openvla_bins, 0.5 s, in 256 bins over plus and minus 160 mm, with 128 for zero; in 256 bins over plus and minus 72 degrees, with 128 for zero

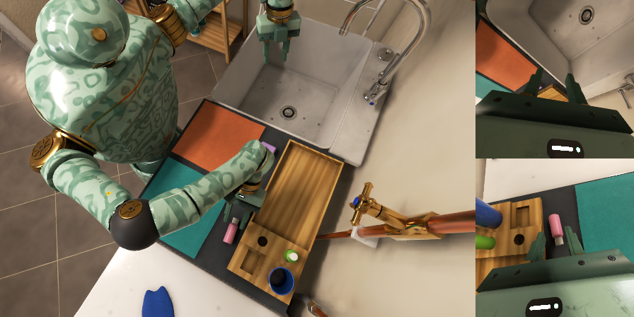R -8 177 661, -24 85 47, -92 -36 17, 39. L 114 -307 706, 6 51 86, 99 -15 2, 45. Base. Camera 745, -3 -35 -94

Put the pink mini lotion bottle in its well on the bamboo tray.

127 133 134 127 126 128 90 128 128 128 128 128 128 103 128 128 128
